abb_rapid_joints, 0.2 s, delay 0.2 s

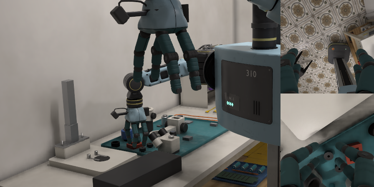R joints 92 138 -106 122 81 -78 81, 164 -545 49, 0 0 -100, -10 -99 0, 31, tips 19 -24 131, 19 24 131, -19 24 131, -19 -24 131. L joints 132 34 -103 64 -62 115 -57, 495 237 429, 0 0 -100, 0 -100 0, 112, tips 19 66 131, 19 -66 131, -19 -66 131, -19 66 131. Torso joints 622. Base. Camera 887 901 567, -45 -87 -20, -88 47 -5
T_ROB_R: MoveAbsJ [91.7,138.2,-106.0,121.8,80.9,-78.0,80.5], vmax, fine, tool0;
T_ROB_R: g_MoveTo 31.2;
T_ROB_R: Set_thumb [18.5,-23.6,130.7];
T_ROB_R: Set_index [18.6,23.8,131.4];
T_ROB_R: Set_middle [-18.6,23.8,131.1];
T_ROB_R: Set_ring [-18.6,-24.0,131.1];
T_ROB_L: MoveAbsJ [132.4,33.5,-102.6,64.4,-62.3,115.2,-56.8], vmax, fine, tool0;
T_ROB_L: g_MoveTo 111.7;
T_ROB_L: Set_thumb [18.6,66.1,131.0];
T_ROB_L: Set_index [18.6,-66.1,131.0];
T_ROB_L: Set_middle [-18.6,-66.1,131.0];
T_ROB_L: Set_ring [-18.6,66.1,131.0];
Set_torso [621.9];
Set_base [0.0,0.0,0.0];

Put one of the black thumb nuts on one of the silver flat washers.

T_ROB_R: MoveAbsJ [91.7,138.3,-108.2,120.8,79.8,-76.0,81.1], vmax, fine, tool0;
T_ROB_R: Set_index [18.6,23.9,131.3];
T_ROB_R: Set_ring [-18.6,-24.1,131.1];
T_ROB_L: MoveAbsJ [132.4,33.6,-102.6,64.5,-62.3,115.2,-56.8], vmax, fine, tool0;
Set_base [0.1,0.0,0.0];
